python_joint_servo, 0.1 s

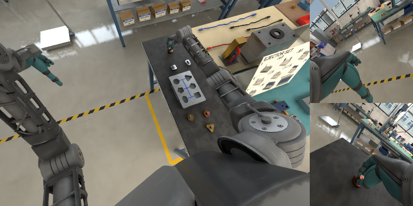R joints 37 38 -15 59 34 -58 10, 672 -522 38, 0 0 -100, 96 -27 0, 9, tips 15 37 124, 24 56 124, 6 66 125, -10 43 56. L joints 56 8 -19 92 14 -107 20, 642 154 327, 0 0 -100, -100 0 0, 96, tips 15 12 123, 21 -106 124, 4 -106 125, -13 -107 122. Torso joints 400. Base. Camera 202 -30 685, 25 -18 -95, -59 -81 0
right.servo_j([0.652, 0.661, -0.269, 1.031, 0.585, -1.004, 0.166])
right.gripper.move(0.009)
right.move_thumb(0.015, 0.037, 0.124)
right.move_index(0.024, 0.056, 0.124)
right.move_middle(0.006, 0.066, 0.125)
right.move_ring(-0.010, 0.043, 0.056)
left.servo_j([0.973, 0.134, -0.336, 1.610, 0.239, -1.874, 0.355])
left.gripper.move(0.096)
left.move_thumb(0.015, 0.012, 0.123)
left.move_index(0.021, -0.106, 0.124)
left.move_middle(0.004, -0.106, 0.125)
left.move_ring(-0.013, -0.107, 0.122)
torso.move(0.400)
base.move(0.000, 0.000, 0.000)

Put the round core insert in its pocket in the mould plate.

right.servo_j([0.654, 0.665, -0.268, 1.041, 0.587, -1.015, 0.168])
right.gripper.move(0.000)
right.move_thumb(0.018, 0.060, 0.114)
right.move_index(0.022, 0.048, 0.121)
right.move_middle(0.006, 0.051, 0.119)
right.move_ring(-0.011, 0.043, 0.055)
left.servo_j([0.974, 0.134, -0.336, 1.609, 0.238, -1.873, 0.355])
